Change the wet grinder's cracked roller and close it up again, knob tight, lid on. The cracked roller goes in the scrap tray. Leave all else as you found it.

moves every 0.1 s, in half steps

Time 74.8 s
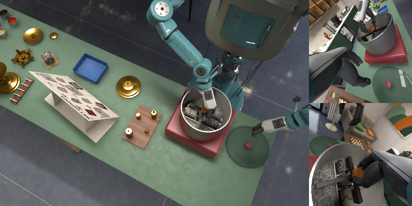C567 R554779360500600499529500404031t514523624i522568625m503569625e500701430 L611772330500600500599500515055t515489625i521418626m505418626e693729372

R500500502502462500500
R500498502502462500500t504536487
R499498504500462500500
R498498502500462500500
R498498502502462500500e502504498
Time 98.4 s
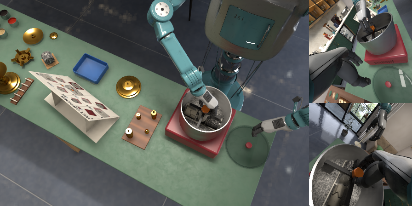C567 R553779360500600500579500439031t514523624i520569625m505570626e500701430 L611772330500600500599500515055t515489625i521418626m505418626e693729372

R500494500500460500500
R500494500500462500500
R500494500500462500500
R500494500500460500500
R500494502500460500500
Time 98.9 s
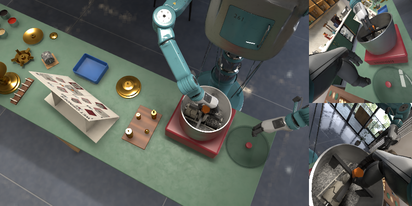C567 R553779360500600500595500470031t514523624i520569625m505570626e504709428 L611772330500600500599500515055t515489625i521418626m505418626e693729372

R502494502500460500500e529502479
R500494500500462500500
R502494500500462502500
R502494502498468500500
R502492502500478500500
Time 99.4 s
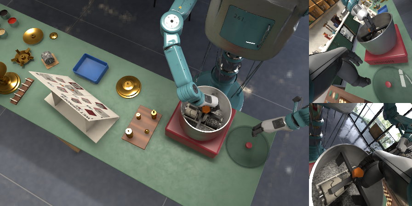C567 R553779360501600500600499501031t514523624i520569625m505569626e512711423 L611772329500600500599500515055t515489625i521418626m505418626e693729372

R502492502500488500500
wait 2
Rt502528491i500482494m500488496
Rt501510498i500494499m500496499
Rt500499500i500501500m500501500
Rt500499500
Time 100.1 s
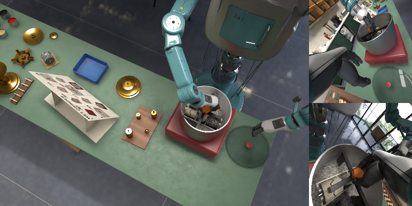C567 R553778360500600500600500505034t514521625i521569626m504570626e513711422 L611772329500600500599500515055t515489625i521418626m505418626e693729372

Rt500499500i500502500m500502500
Rt500499500i500503500m500503500
Rt500496500i500506500m500506500
Rt501491499i500511500m500510499
Rt501491499i500510500m500509499
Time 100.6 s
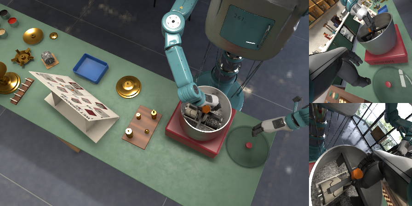C567 R553778360500600500600500504046t514516624i521576625m504577626e513711422 L611772330500600500599500515055t515489625i521418626m505418626e693729372

Rt501495500i500506500
hold
Rt500501500
Rt500501500
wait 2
R500500500500510500500
R500500498500522500500
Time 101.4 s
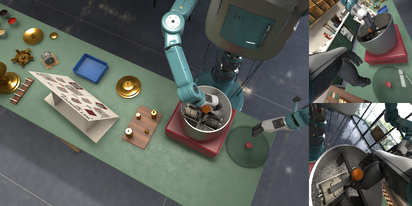C567 R553778360500600500600500502056t515511624i521582625m504582625e512711422 L611772330500600500599500515055t515489625i521418626m505418626e693729372

R500500500500538500500
R500500500500550500500e456486526
R500500500500562500500
R500500500500570500500
R502500500500570500500e468450518
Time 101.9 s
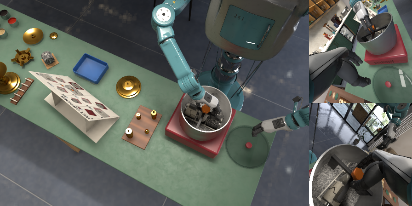C567 R553778360499600500590501456056t515511624i521582625m504582625e502707429 L611772330500600500599500515055t515489625i521418626m505418626e693729372

R502500498500566500500e488428500
R501500496500560498500
R500500498500552498500
R502498502500544498500e510454492
R502498502500542498500e493504507
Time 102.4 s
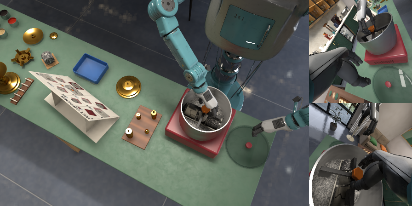C567 R553778360500600500558500419056t515511624i521582625m504583625e503690427 L611772330500600500599500515055t515489625i521418626m505418626e693729372

R502502500500552500500e478550520
R498502498500568500500
R497500493498578500500
R499498494498580502500
R503500496498580502500e531532480
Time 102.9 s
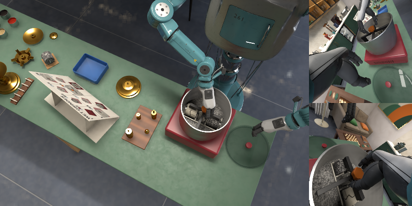C567 R553778360500600500503500400056t515511624i521582625m504583625e501703429 L611772330500600500599500515055t515489625i521418626m505418626e693729372

R500500498500580500500
R500500498500580500500
R500502498500580502500
R500502498500580502500e562524465
R500502500502580500500
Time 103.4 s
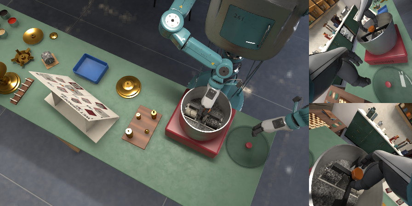C567 R553778359500600500437500422056t515511624i521582625m504583625e513710422 L611772330500600500599500515055t515489625i521418626m505418626e693729372

R500502500502580500500
R500502500500580500500e566520474
R500500500500572502500
R500500500502562502500
R500502500502548500500
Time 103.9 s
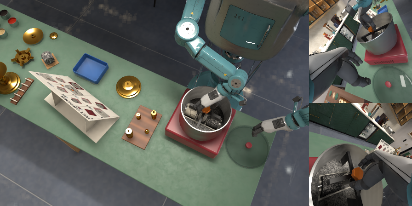C567 R553778359500600500402500478056t515511624i521582625m504583625e528715416 L611772330500600500599500515055t515489625i521418626m505418626e693729372

R500502502500536500500
R498500500500522500500
R498500500
hold
hold
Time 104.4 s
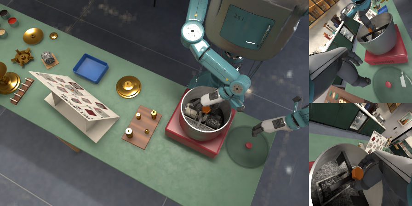C567 R553779359500600501400500496056t515511624i521582625m504583625e533716415 L611772330500600500599500515055t515489625i521418626m505418626e693729372

R500500500t500501500
Rt500505500i500495500m500495500
hold
Rt500505500i500495500m500495500
Rt500504500i500495500m500495500
Rt500504500i500495500m500495500
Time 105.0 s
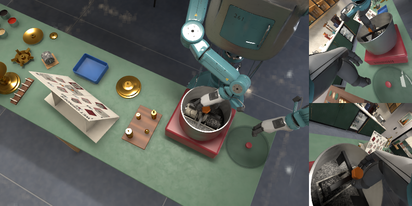C567 R553779359500600501400500496045t515517624i521576626m504577625e533716415 L611772330500600500599500515055t515489625i521418626m505418626e693729372

Rt500504500i500495500m500495500
Rt500504500i500495500m500495500
Rt500504500i500494500m500495500
Rt500504500i501500500m500495500
Rt500507499i500494499m500498500
Rt501522495i500485496m500494498
Rt503532490i499478493m500490496
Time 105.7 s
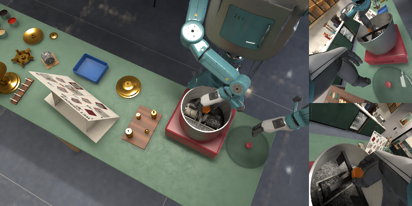C567 R553779359500600501400500496033t515523624i521570626m504570625e533716415 L611772330500600500599500515055t515489625i521418626m505418626e693729372

hold
Rt503533488i499477492m500487495
Rt503533488i499476492
Rt503534488
Rt503534487
Rt503535486i498475491m501487495
R500500500500494502500t503536486i498474491
R500500500500488502500m501486495
R500500500500482500500
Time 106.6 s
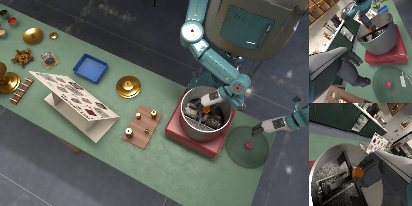C567 R553779359500600500400500490031t516524624i521570625m503569625e532716415 L611772330500600500599500515055t515489625i521418626m505418626e693729372

R500500500500476500500
R500500502500468500500
R500498500500464500500
R500498500500462500500
R500498502500462500500
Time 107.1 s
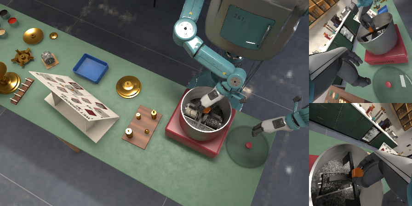C567 R553779359500600500408500461031t516523624i520570625m503569625e525715417 L611772330500600500599500515055t515489625i521418626m505418626e693729372

R502498502500460500500
R502498500500460500500
R502498500500462500500
R502498502500462500500t501536486
R502498502500462498500
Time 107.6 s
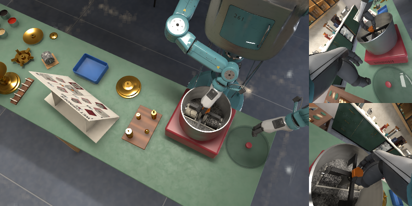C567 R553779359499600500427500432031t516524624i520570626m503569625e517713420 L611772330500600500599500515055t515489625i521418626m505418626e693729372

R502498502500460498500e469482512
R502498502500460500500
R502498502500462500500
R502498502500462500500
R502498502500462500500
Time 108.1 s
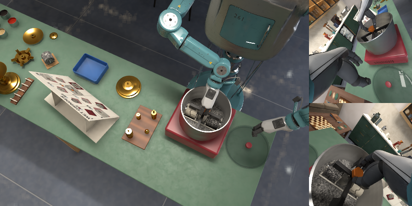C567 R553778360499600500454500411031t516524624i520570626m503569625e509710424 L611772330500600500599500515055t515489625i521418626m505418626e693729372

R502498502500460500500
R502498502500460498500e475484515
R500498502500462498500
R500498502500462500500
R502498502500462500500
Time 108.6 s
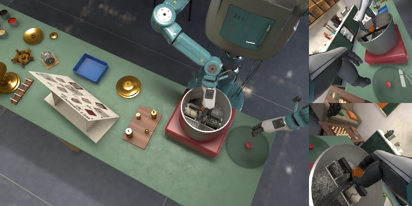C567 R553778360499600500487500401031t515524624i520570626m503570625e503707428 L611772330500600500599500515055t515489625i521418626m505418626e693729372

R502496502500460500500
R502496502500460498500t501535486
R502496502500462498500e489478506
R502496502500462500500
R502496502500462500500
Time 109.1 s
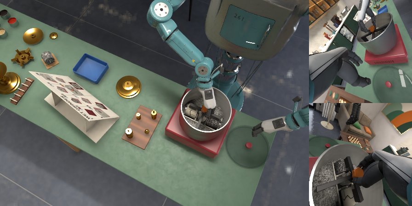C567 R554778360499600500522500403031t514524624i520570626m503570625e500703431 L611772329500600500599500515055t515489625i521418626m505418626e693729372

R502496502502460500500
R502498502502460498500
R500496502500462498500
R500496502500462500500
R500496500500462500500
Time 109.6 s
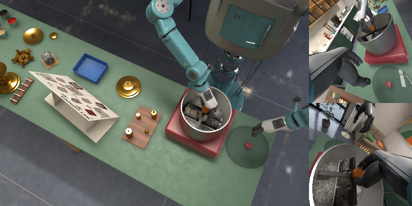C567 R553778360500600500555500416031t513524624i520569626m503570625e500696430 L611772329500600500599500515055t515489625i521418626m505418626e693729372

R500496500500462500500
R500494500500462500500t505536486m502485494e500512500
R500494500500460500500
R500494500500460500500
R500494500500460500500
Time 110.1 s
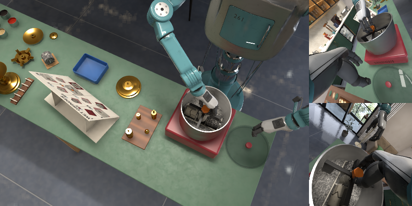C567 R553778360500600500580500439031t513523624i521569626m504570625e500701430 L611772329500600500599500515055t515489625i521418626m505418626e693729372

R500494500500460500500
R500494500500460500500
R500494500500462500500
R500494502498462502500
R500494502498460502500e524506482
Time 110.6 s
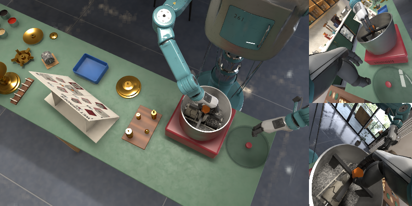C567 R553778360500600500595500470031t513523624i521569626m504570625e504709428 L611772329500600500599500515055t515489625i521418626m505418626e693729372

R500496502500460500500t505536486
R500494500500462500500
R502494500500464500500
R502494502500470500500
R502494502500478500500
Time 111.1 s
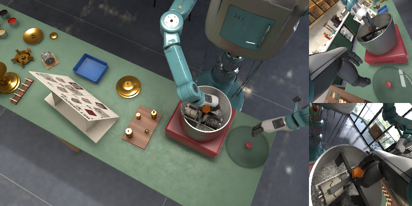C567 R553777360501600500600499501031t514523624i521569626m504569625e512711423 L611772330500600500599500515055t515489625i521418626m505418626e693729372

R500502502500488502500
hold
R500502500
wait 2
R500498500t505537486m501486495
R500494500
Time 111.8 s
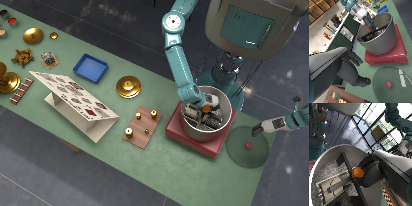C567 R553778360500600500600500504031t514523624i521569626m504569625e513711422 L611772330500600500599500515055t515489625i521418626m505418626e693729372

R500488500
R500482500
R500476500
R498472502
R498468502e490476500
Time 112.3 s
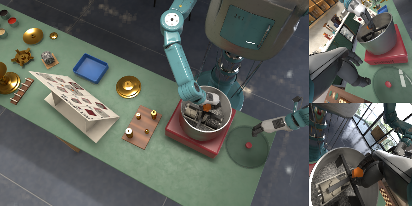C567 R553773360500600500600500504031t515523624i521569626m505569625e512708422 L611772330500600500599500515055t515489625i521418626m505418626e693729372

R500468500
R502474500
R502480500
R500486500
hold
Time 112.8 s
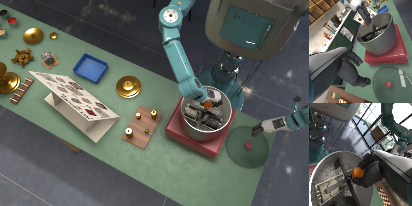C567 R553766360500600500600500504031t515523624i521569626m505569625e510704422 L611772330500600500599500515055t515489625i521418626m505418626e693729372

hold
R498500502 Lt500499500m500501500
R490500510500504500500 L493500503500498500500t500494500i500505500m500505500
R480500520500510500500t506537486 L489498504500494500500
R467498534500516500500 L482498509500490500500i500505500m500505500
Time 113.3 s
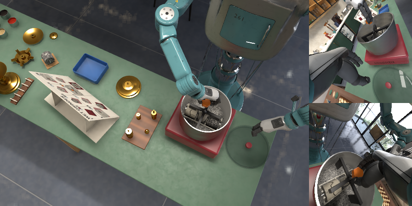C567 R550766363500600499600500499031t516523624i521569626m505569625e507704425 L610771330500600500598500518046t515484625i521423626m505423626e693729372

R455498544500522498500 L477496512500486500500t500496500i500506500m500506500
R440498557500526498500e422484574 L473496515500482500500t500496500
R428500567500532500500 L468494516500480500500t500499500i500502500m500501500e489504496
R426498575502534500500 L464494517500478500500t500493499i500505499m500503499
R428498577502534498500 L464494517500478500500t500498500i500500499m499500500
